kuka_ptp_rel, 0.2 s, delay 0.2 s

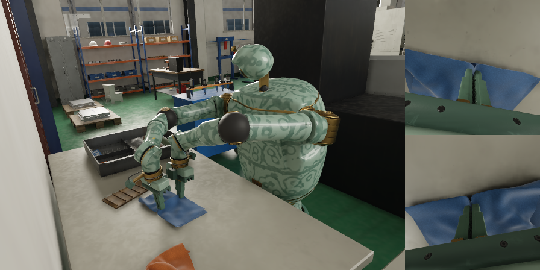R joints 103 12 -98 70 -116 103 13, 573 -53 26, -9 -2 -100, 23 -97 -1, 2. L joints 116 -5 -114 85 122 -80 123, 482 -76 27, 9 2 -100, -23 97 0, 3. Torso joints 212. Base. Camera 849 753 570, -48 -82 -32, -85 52 -7

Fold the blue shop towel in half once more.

R: PTP_REL {A1 1.11, A2 0.22, A3 0.16, A4 0.45, A5 0.42, A6 0.94, A7 -0.28}
R: GRIP(0.0)
L: PTP_REL {A1 1.06, A2 0.10, A3 0.65, A4 0.10, A5 1.33, A6 -0.88, A7 0.03}
L: GRIP(1.7)
